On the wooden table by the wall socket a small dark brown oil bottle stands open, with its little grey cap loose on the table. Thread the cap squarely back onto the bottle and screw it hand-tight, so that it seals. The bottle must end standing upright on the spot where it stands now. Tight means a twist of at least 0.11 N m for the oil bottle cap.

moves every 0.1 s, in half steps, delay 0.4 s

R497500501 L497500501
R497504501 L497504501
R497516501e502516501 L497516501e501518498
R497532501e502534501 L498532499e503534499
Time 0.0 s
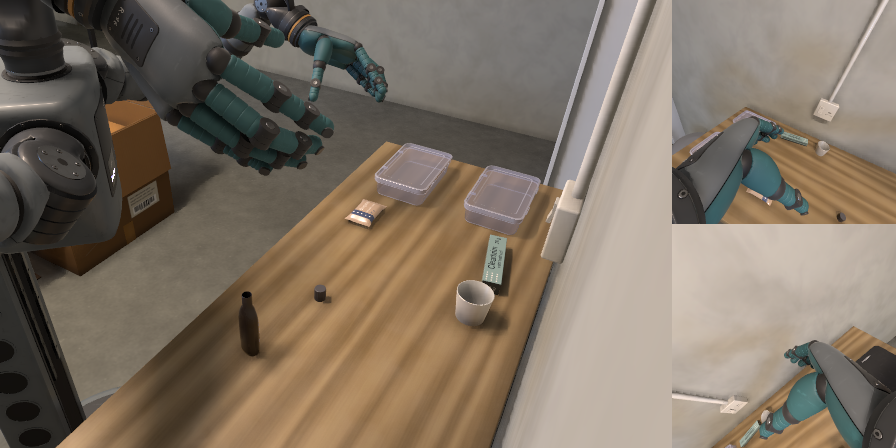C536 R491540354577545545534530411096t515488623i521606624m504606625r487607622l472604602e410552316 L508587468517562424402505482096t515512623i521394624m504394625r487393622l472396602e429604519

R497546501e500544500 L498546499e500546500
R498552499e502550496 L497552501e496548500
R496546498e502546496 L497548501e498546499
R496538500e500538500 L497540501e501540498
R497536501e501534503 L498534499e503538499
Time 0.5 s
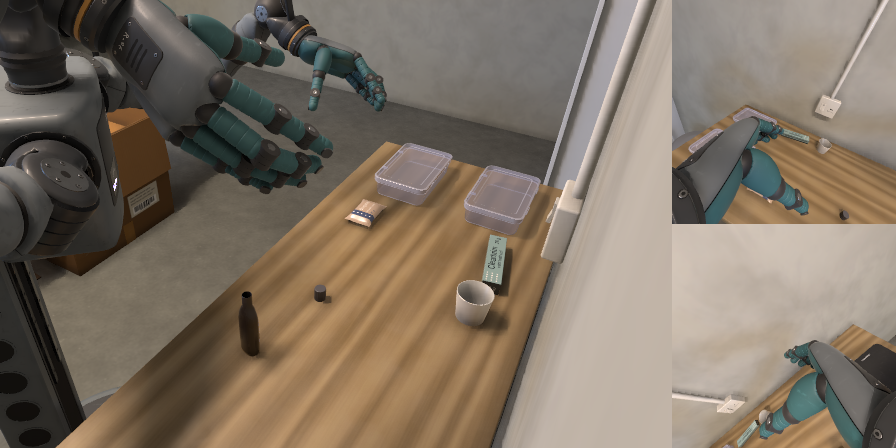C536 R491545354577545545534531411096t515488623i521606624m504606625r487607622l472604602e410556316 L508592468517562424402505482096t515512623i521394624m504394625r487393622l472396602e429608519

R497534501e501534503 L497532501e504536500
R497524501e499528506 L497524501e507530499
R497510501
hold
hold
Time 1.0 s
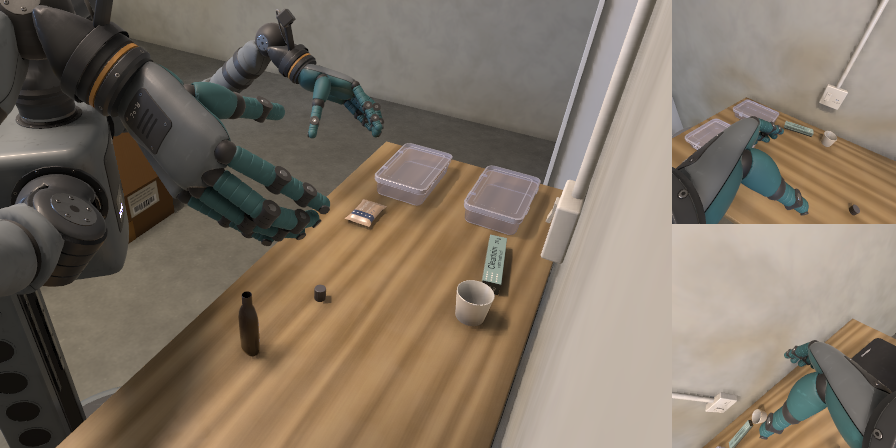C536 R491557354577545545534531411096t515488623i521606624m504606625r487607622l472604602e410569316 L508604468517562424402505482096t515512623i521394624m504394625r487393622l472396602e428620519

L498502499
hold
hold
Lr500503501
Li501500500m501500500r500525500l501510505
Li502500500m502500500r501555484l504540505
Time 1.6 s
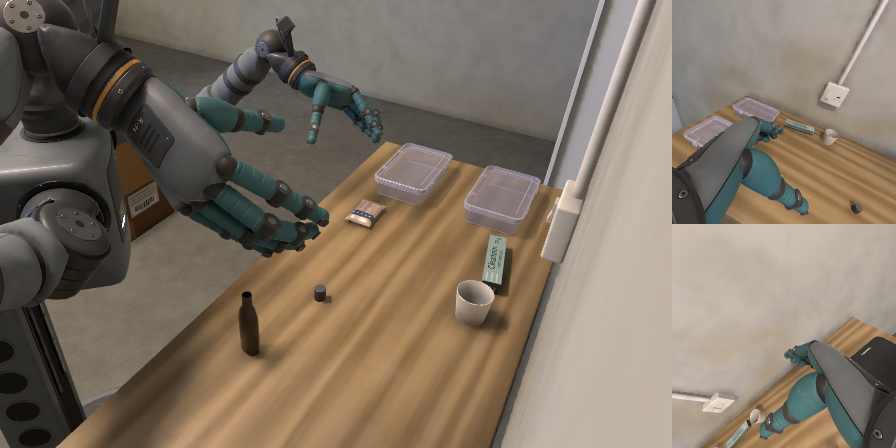C536 R491559354577545545534531411096t515488623i521606624m504606625r487607622l472604602e410572316 L507606468517562424402505482096t515512623i521394624m504394625r487393622l472396602e429624519

Lr502559458l507562484
Li502500500r502539446l506552457
Ll503525456
Lr501502484l500503472
Lr501500496l500500493
Ll501500498
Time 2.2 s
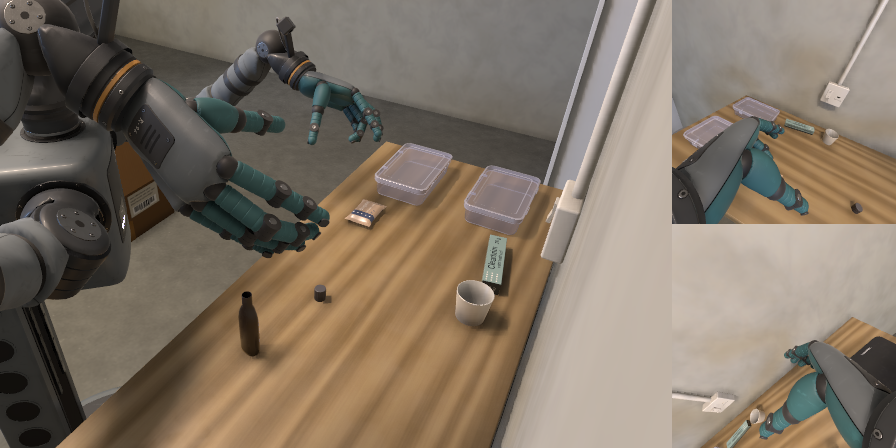C536 R491559354577545545534531411096t515488623i521606624m504606625r487607622l472604602e410572316 L507607468517562424402505482096t515512623i523395624m506394625r488447606l476436607e429624519

Rr500498500 Ll501500498
Ri501500500m501500500r500475500l501490505 Ll501500498
Ri502500500m502500500r501445484l504460505
Rr502440459l507438484 Ll500500499
Ri502500500r502461446l506448457
Rl503475456
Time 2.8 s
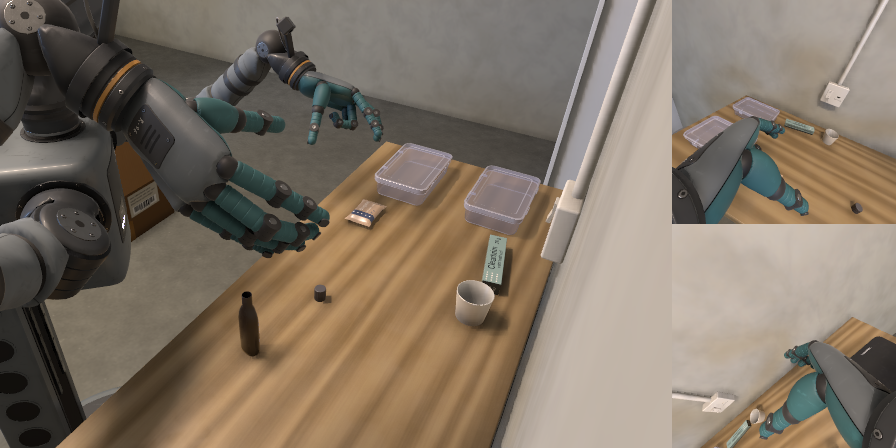C536 R491559354577545545534531411096t515488623i521606624m504606625r487606622l472604602e410572316 L507607468517562424402505482096t515512623i524395624m506394625r491460567l479462561e429624519

Rl500497472
Rr500501496l500500493
R498502499500498500500t500503501i500494501m500497500r500500499l501501496 L496500498t500497501i500506501m500503500
R498514499499492497500t500509501i500488501m500491500 L495502487503502499500t500491501i500512501m500509500
R499528497497484497500t500511501i500491501m500488500 L493504473507504499500t500488501i500514501m500512500
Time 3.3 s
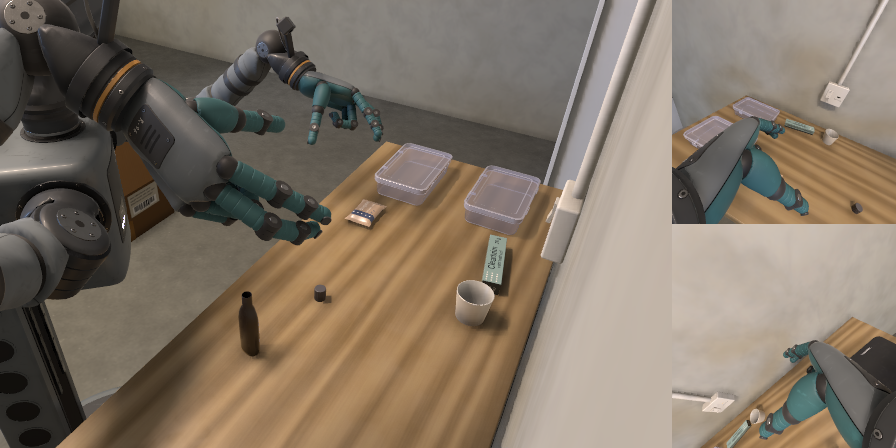C536 R491559354577545545534531411096t515488623i524605624m506606625r490540568l479538566e410572316 L507607468517562424402505482096t515512623i524395624m506394625r491460566l479461560e429624519

R498540495497478497500t500506500i500495500m500489500l500500499e525572470 L489508456512506499500t500488500i500512500m500512500
R499550497497472497500t500504500i500497500m500495500e510580474 L488510449513508500500t500489500i500511500m500512500
R500554500496468494500t500503501i500498500e485576484 L490510445513508500500t500487500i500511500m500512500
R499556502496466494500t500514501i500494500m500495500r500501498l500500498e472570494 L490510445514508498500t500493500i500504500m500511500
R497556501496466494500t500502500i499500500m500499500r501500500l501500500 L489512442516510499500t500495500i500504500m500505500
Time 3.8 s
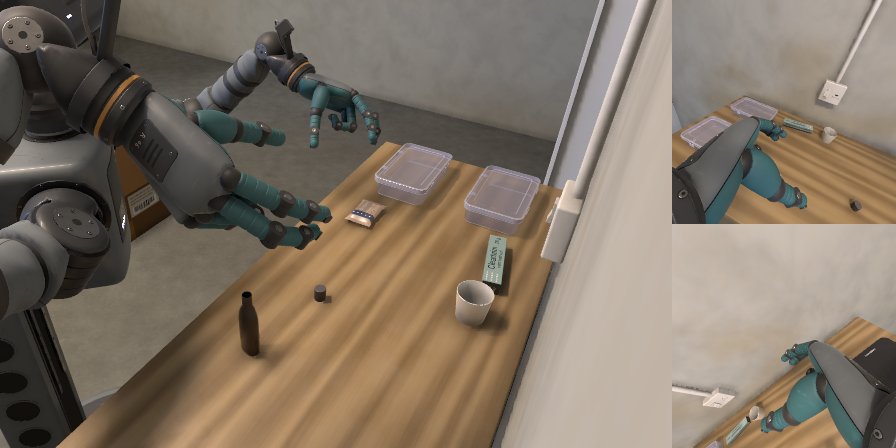C536 R491563354575544549540529413085t515496624i524595626m506598625r490540566l479539560e412578313 L507607465516564425402506484085t515504624i524406626m506402625r491460566l479461560e430624519

R497554501495466496500t500509500i500496500m500495500r500500499l501500499 L490512440518512499500t500496500m500504500
R499550502495466496500t500495499i500502500m501502500r500500501l500500501 L489512442518512499500t500494500i500504500r499500499
R500548504494466493500 L489514447516510499500t499500500i500501500m501501500r499500500
R498548504494466493500l500500501 L488514449517510497500t500496500i500502500m500502500
R498550505495466496500m500501500 L490514449519510498500t499500500i500499500m500501500
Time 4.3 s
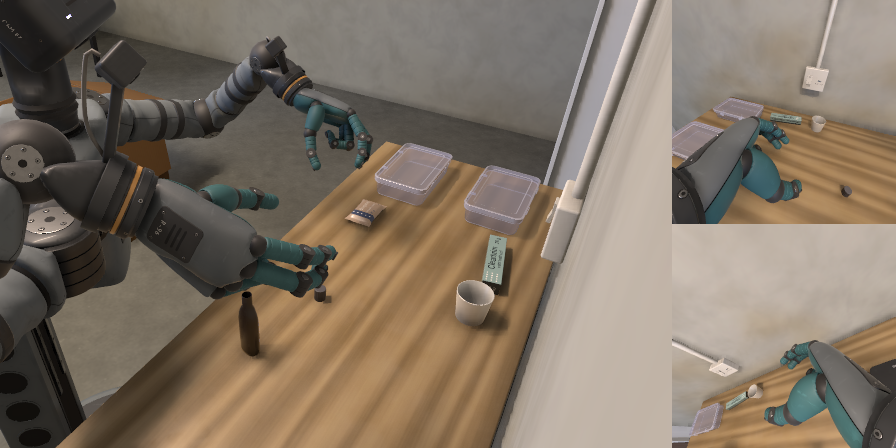C536 R491577354559542569566524429068t515507625i524590626m506590625r490540565l478539559e408599310 L504611450511574434401508492056t515490624i524418626m506419625r491460566l479461560e437622514

R496548509496466494500 L491512452518510499500t500499500
R497546512494466493500 L492514455518510499500t500501500m500499500
R498544510494464493500 L491514456519512498500
R497544507494464493500 L490514458518512499500
R496542509494466493500 L492512464516510499500
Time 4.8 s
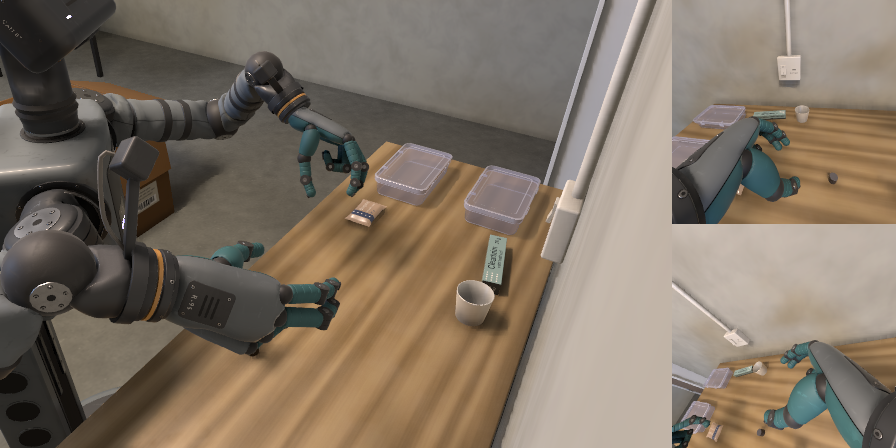C536 R490591356536543583587517454074t515502624i524592626m507592625r490540566l478539560e402611312 L502615435506584447401510504048t515485624i524422626m506421625r490460566l479461560e445619507

R494540513494466493500 L493512466516510499500
R493538515494466495500 L493512468518510499500
R494538513496466494500e528512497 L493512468519512498500
R492536512496464494500e530510496 L493514473519512498500
R492534514494464493500e533502495 L492514474518510499500
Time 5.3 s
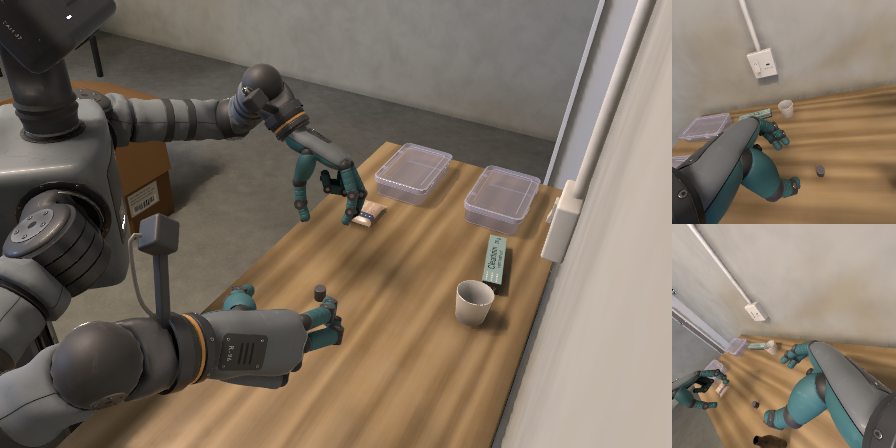C536 R489604358509544589598510485075t515502624i524592626m507592625r490540566l479539560e404617312 L500620423502592462402509516050t515486624i524421626m506420625r490460566l479461560e453615498

R493532516494466493500 L493514477518510499500
R493530516496466494500 L494512480517510497500
R494528517496466494500 L495512482517510497500
R494528519494466493500 L496512485518512499500
R491526520494470495500 L497510488516510499500
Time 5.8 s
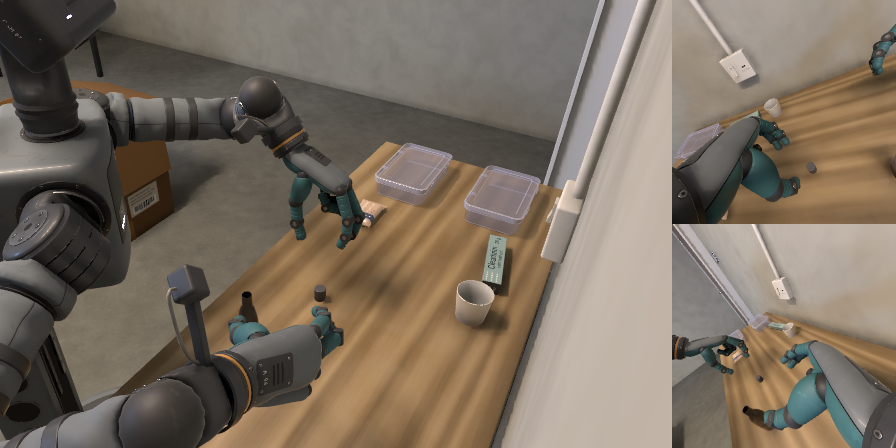C536 R487615361482548586598504518075t515502624i524592626m507592625r490540566l479539560e411619311 L498624416499598479404505528050t515486624i524421626m506420625r490460566l479461560e457610490

R491520520495474496500 L495508491513508500500
R489520519497482497500 L496510494509506500500
R489524519 L497514497
R490518513 L496510498
R493506506
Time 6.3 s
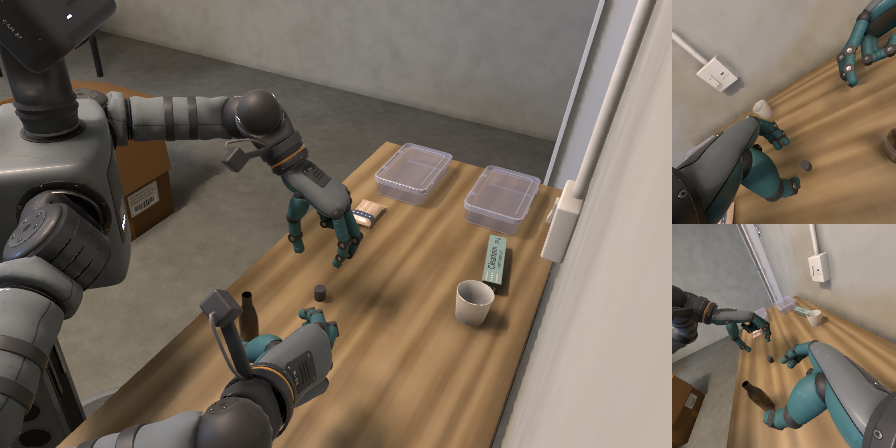C536 R484623366459553574588501548075t515502624i524592626m507592625r490540566l479539560e420616310 L498628411500600495407501538050t515486624i524421626m506420625r490460566l479461560e460607483

L497500501
hold
hold
hold
hold
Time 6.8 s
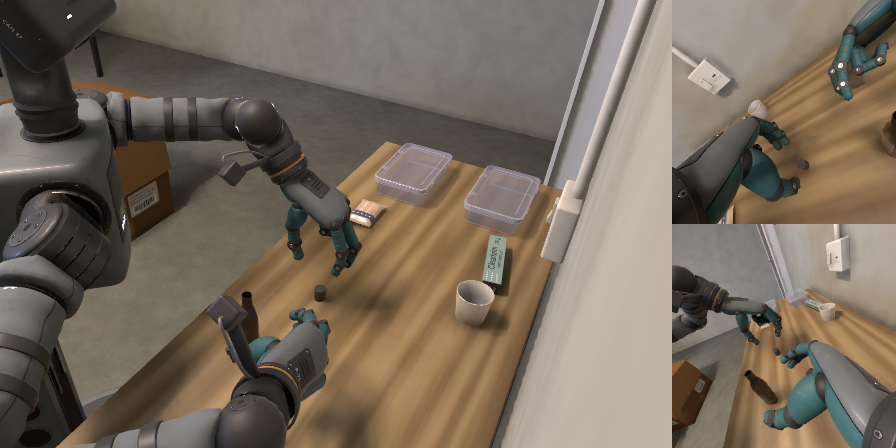C536 R482628369454555570584500555075t515502624i524592626m507592625r490540566l479539560e421616310 L497630410500600499409500540050t515486624i524421626m506420625r490460566l479461560e460607482

R497496503 L497498503
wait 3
R492508514 L502514501
R483518527 L504530500t500497500i500503500m500503500
R476526538e488512503 L503542499t500495500i500505500m500505500
R474528539t500504500i500498500m500497500e483514503 L501546498501500498500i500505500m500505500
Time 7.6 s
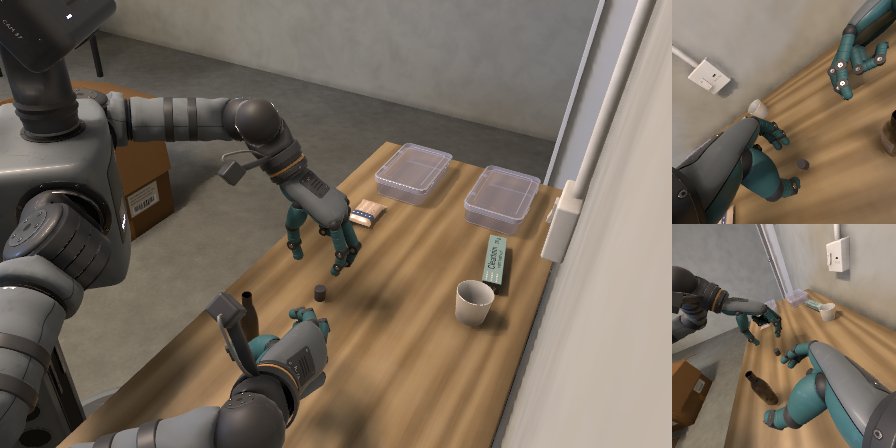C536 R482628369454555570584500555075t515502624i524592626m507592625r490540566l479539560e421616310 L497630410499600499408500540050t515486624i524421626m506420625r490460566l479461560e460607482

R475524535t500509500i500493500m500492500e486508502 L500546500t500495500i500506500m500505500
R478522529t500512500i500489500m500488500e486508502 L499538502t500496500m500504500
R484516521t500505500i500490500m500495500e491502500 L499526502m500502499r500500499
R490508513t500504500i500496500m500495500e496500500 L500516500t500499500m500501500r500499500
R492502507t500501500m500498500 Lt500499500
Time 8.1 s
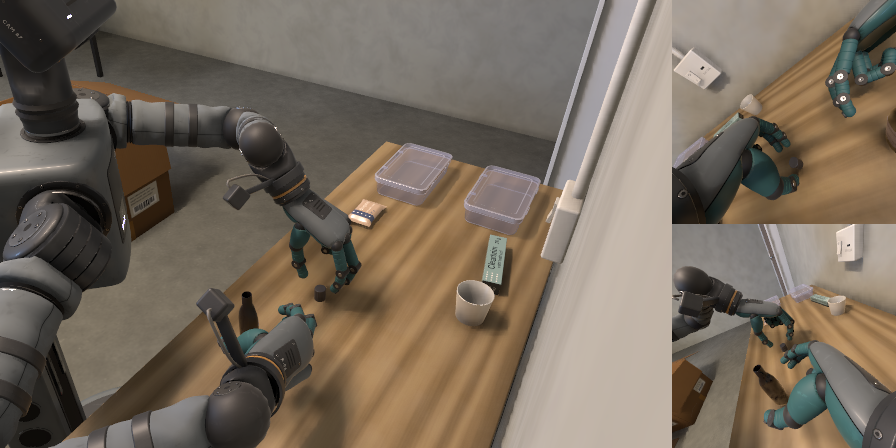C536 R477634377454555570584500555072t515504624i524591626m506590625r490540566l479539560e418618310 L498640410500600500409500540041t515482624i524425626m506425625r490460566l479461560e460612482

Rt500506500i500498500m500495500r500500499l500500499
R497500501t500499500i500499500m500499500r500499500l501500500
Rt500505500i500496500m500497500r500500499l500500499 Lt500497500i500504500m500503500
Rt500499500i500500499m500501500r500500501l500500501 Lt500495500i500506500m500505500
Lt500495500i500506500m500505500
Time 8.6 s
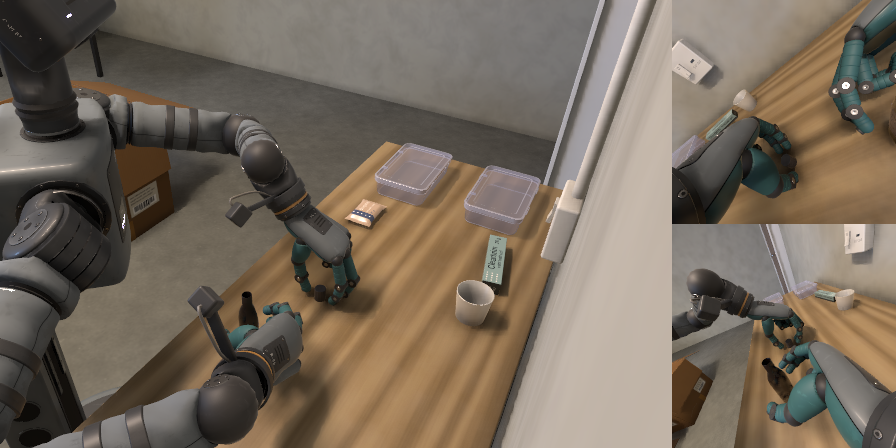C536 R475637381454555570584500555053t515513624i524581626m506580625r490540566l479539560e415619311 L499645410500600500409500540035t515478624i524429626m506428625r490460566l479461560e459615483

Ri500501500 Lt500495500i500506500m500505500
Rl501500500 Lt500495500i500506500m500505500
L497500501t500496500i500506500m500505500
Lt500496500i500506500m500505500
Lt500495500i500507500m500505500
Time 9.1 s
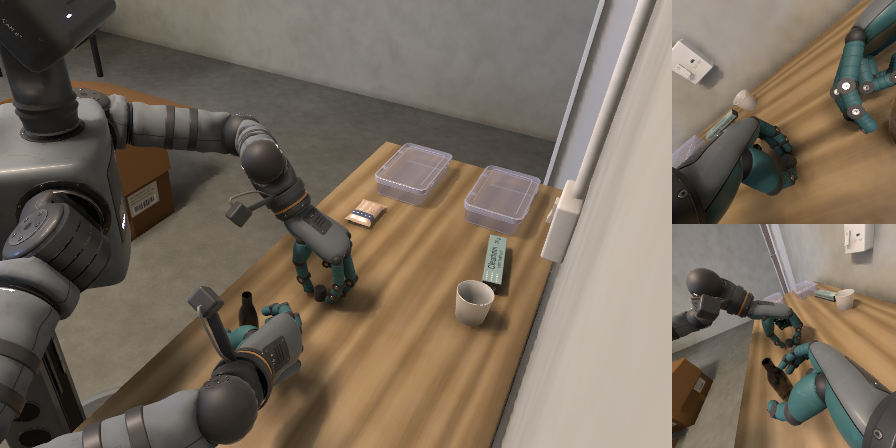C536 R475637381454555570584500555049t515515624i524579625m506579625r490540566l478539560e415619311 L499645410500600500409500540024t515473624i524435626m506433625r490459566l479461560e459615483

Lt500500499i500501499m500505500
Lm500505500
Li499500499m500506500
Lt501493499i499505499m500501499
Lt501487498i499508499m500502498r500500497l500499498
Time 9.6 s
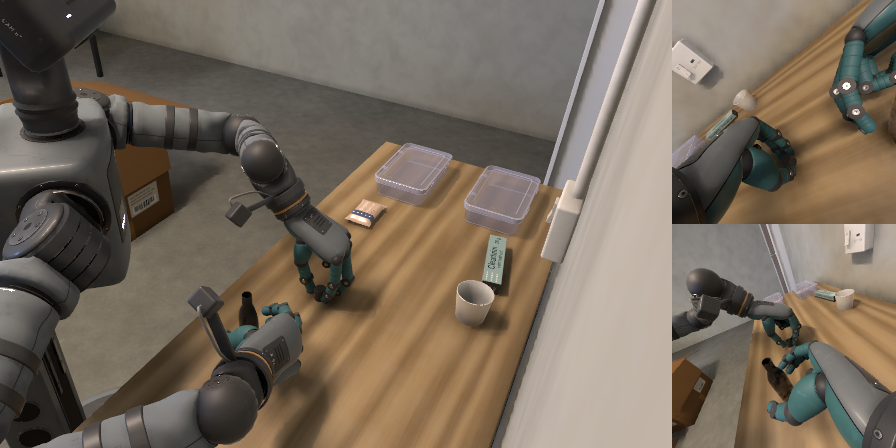C536 R475637381454555570584500555050t515514624i524579625m506579625r490540567l479539560e415619311 L499645410500600500409500540013t515469625i525442627m506441626r490459566l479461560e459615483

L497496501l501500497
L497482501t501488497m500503498r500500497l501500497
L496462498i498508497m500504498r500500497l501499497
L492434494500498500500r500500497l501499497
L484414486500496500500r500500497
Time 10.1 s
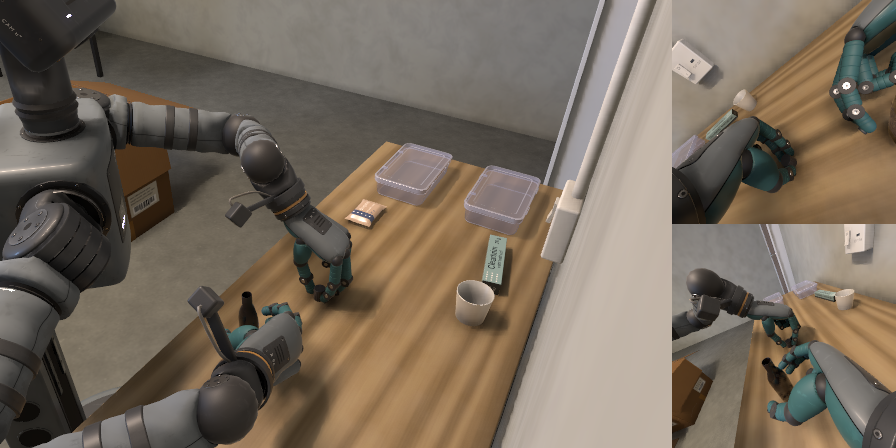C536 R475637381454555570584500555050t515514624i524579625m506579625r490540567l479539560e415619311 L499645410500600500409500540011t515469624i524442626m506443625r490459565l479461558e459615483

L473412472500494500500r500500497l500500498e513428466
L464420459500492500500e506404468
L453430448500492500500r500499497l500500498e498394462
L444438439500492500500e488396449
L438454434500490500500e479402440
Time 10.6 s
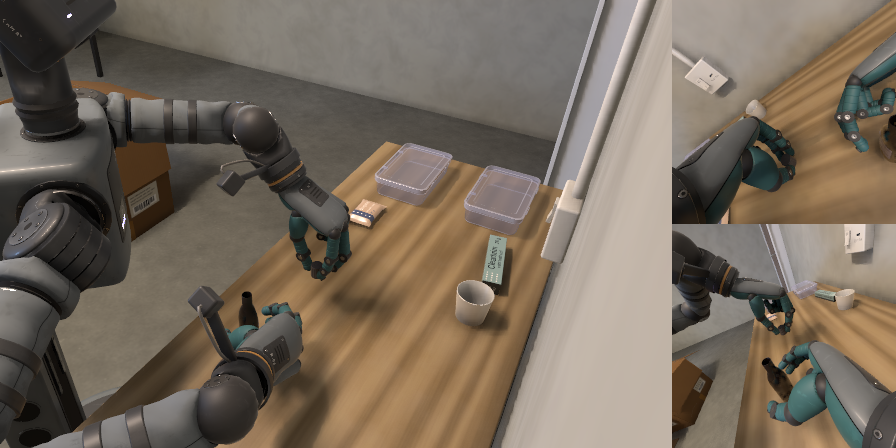C536 R475637381454555570584500555050t515514624i524579625m506579625r490540567l479539560e415619311 L497630407500600500408500538010t514468624i524443626m506443625r490460560l479460554e461608480

L437472432500488500500t503487496i498509497m500505498r500499499l500499499e471412434
L446492440500488500500t503486496e469430438
L458508452499490502500t503485495i497510496m500506497r500499499e472450450
L473516472497494501500r499499499l500499499e481472469
L487516490e491488487
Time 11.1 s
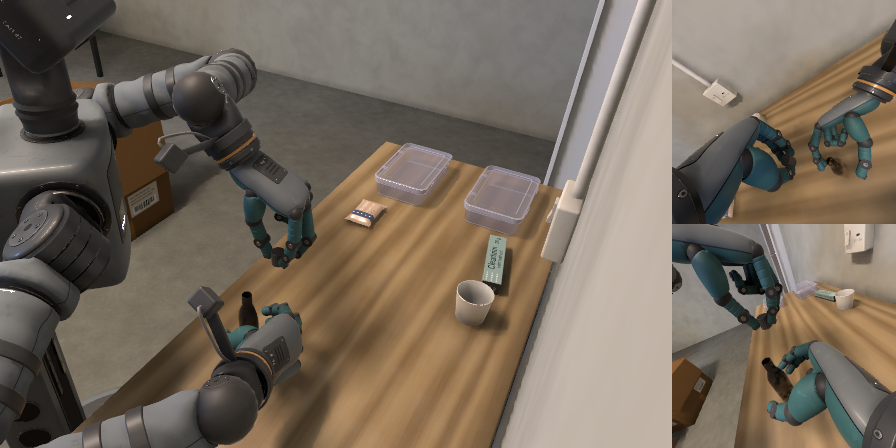C536 R475637381454555570584500555050t515514624i524579625m506579625r490540567l479539560e416619311 L481613389500600500404500529010t514468624i525443626m506443625r490459557l479460552e457576463

hold
hold
hold
L497506501
L497510501e497494497
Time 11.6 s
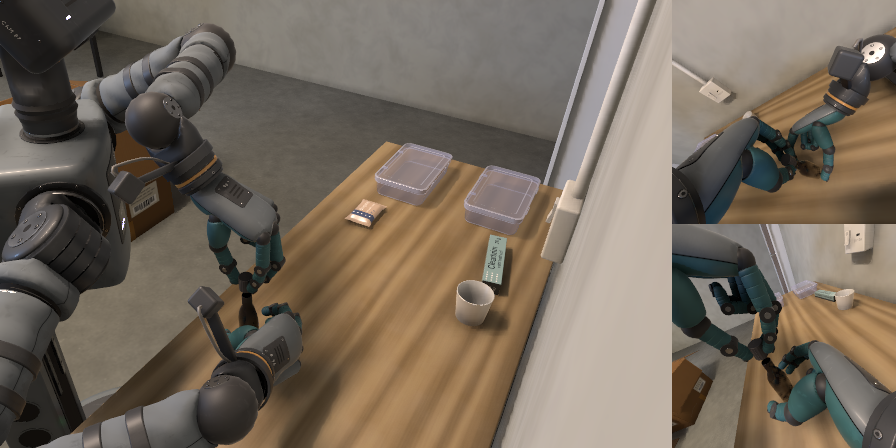C536 R475637381454555570584500555050t515514624i524579625m506579625r490540567l479539560e416619311 L475616382500600500403500524010t515468624i524443626m507443625r490458556l478458551e453568456

hold
hold
hold
L498500504
L498504504
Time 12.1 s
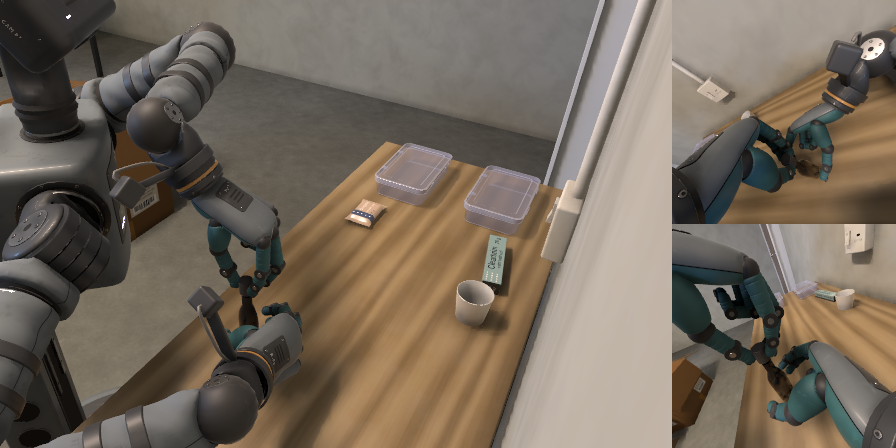C536 R475637381454555570584500555050t515514624i524579625m506579625r490540567l479539560e416619311 L475617382500600499403500524010t515468624i524443626m507443625r489457556l478458551e452567456

L497508503e495492498
L497510503e491488496
L497510503t503485496i498511496m499505498e491488496
L497510501e494492495
L497510501e496494494
L497510501
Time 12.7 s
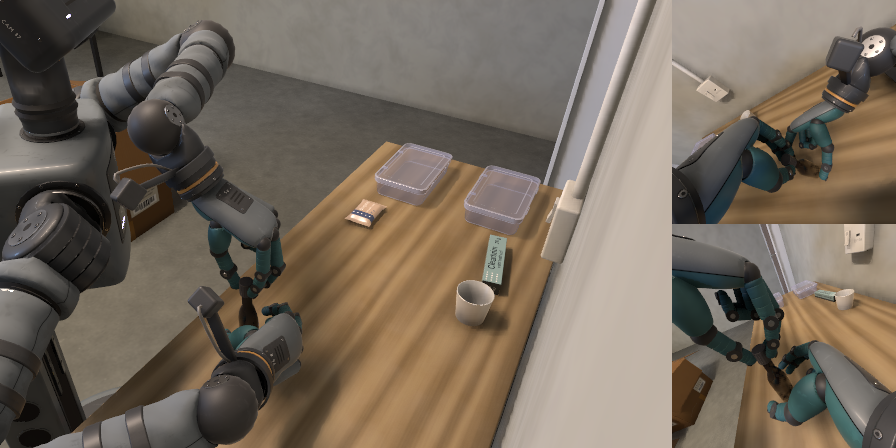C536 R475637381454555570584500555050t515514624i524579625m506579625r490540567l479539560e416619311 L475619382500600499403500524010t515468624i524443626m507443625r489457556l478458551e452566457

L497510503
L497512501
L499510502
Lt502488496i498510496m500503499
L497500501t503486496i498511496
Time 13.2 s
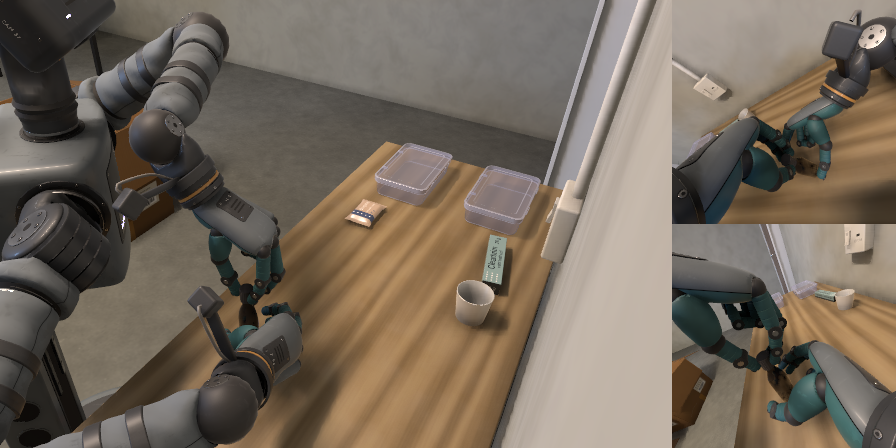C536 R475637381454555570584500555050t515514624i524579625m506579625r490540567l479539560e416619311 L475622382500600499403500524010t515468624i524443626m506443625r489457556l478458551e451564456

hold
L497500501t503485495
Lm500504498
hold
hold
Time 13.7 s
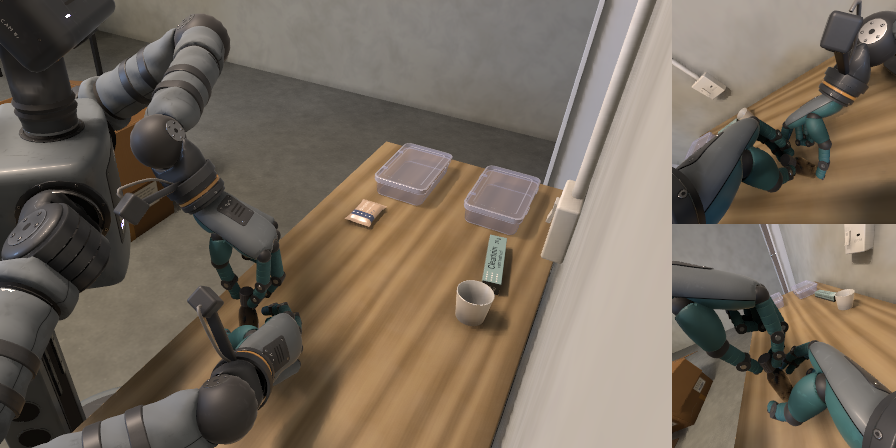C536 R475637381454555570584500555050t515514624i524579625m506579625r490540567l479539560e416619311 L475623382500600499403500524010t515468624i524443626m506443625r489457556l478458551e451565456

R499498502t500503500i500497500m500497500
Rt500504500i500498500m500498500r500500499l500500499 L497498501t503487496i497510496m500503499
R499498502t500502500i500498500m500498500l500500499
Rt500505500i500495500m500495500l500499500
Rm500495500l500500501
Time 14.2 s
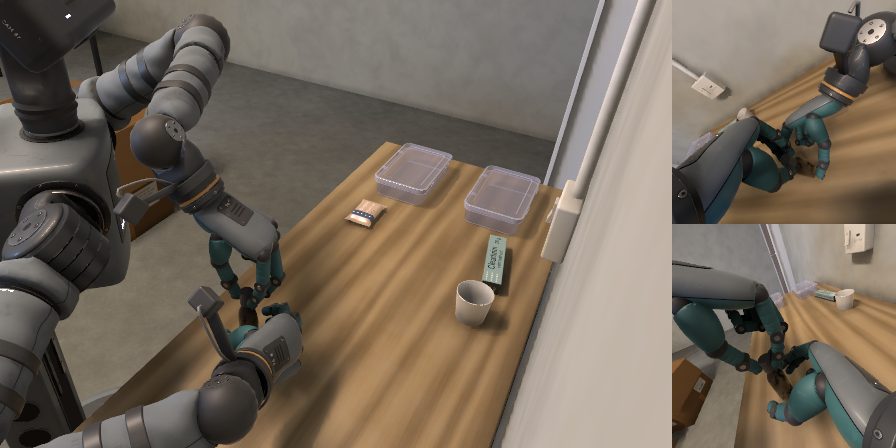C536 R475637381454555570584500555050t515514624i524579625m506579625r490540567l479539560e416619311 L475623382500600499403500524010t515468624i525443626m506443625r489457556l478458551e451565456

Rt500504500i500495500m500495500
Rt500504500i500495500m500495500
Rt500504500i500495500m500495500
Rt500504500i500495500m500495500
Rt500504500i500495500m500495500
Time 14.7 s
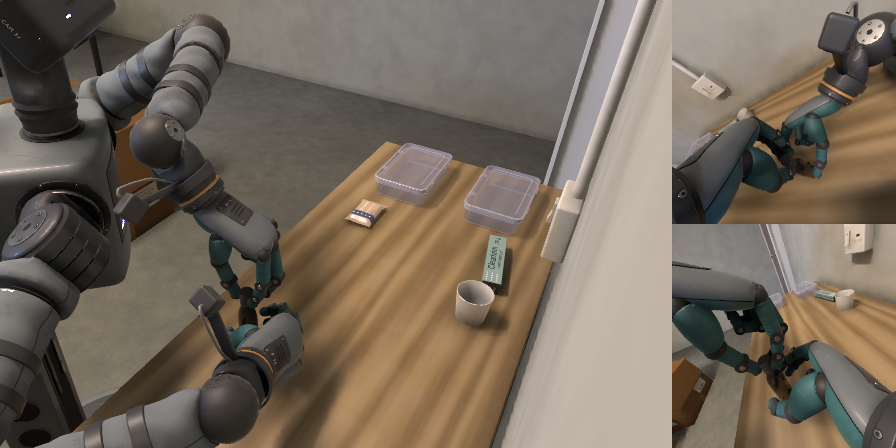C536 R475637381454555570584500555039t515519624i524573625m506574625r490540566l479539560e416619311 L475623382500600499403500524010t515468624i524443626m506443625r489457556l478458551e451565456

Rt499504500i500495500m500495500
Rt499504500i500495500m500495500
Rt500505500i500494500m500495500
Rt500505500i500494500m500494500
Rt500500499i500494500m500499500
